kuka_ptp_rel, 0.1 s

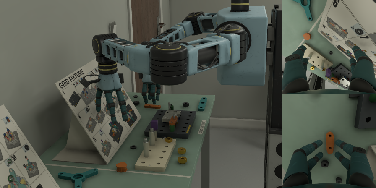R joints 82 54 -99 113 79 -78 -25, 422 -197 39, 0 0 -100, 6 100 0, 31, tips 19 -24 131, 19 24 131, -19 24 131, -19 -24 131. L joints 89 66 -87 112 -90 92 -3, 441 280 150, 0 0 -100, 66 -75 -1, 112, tips 19 66 131, 19 -66 131, -19 -66 131, -19 66 131. Torso joints 733. Base. Camera 17 1439 596, 25 -92 -30, -97 -25 -5

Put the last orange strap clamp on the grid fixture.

R: PTP_REL {A1 -0.32, A2 0.16, A3 -0.05, A4 0.11, A5 -0.12, A6 0.62, A7 -0.54}
R: GRIP(31.1)
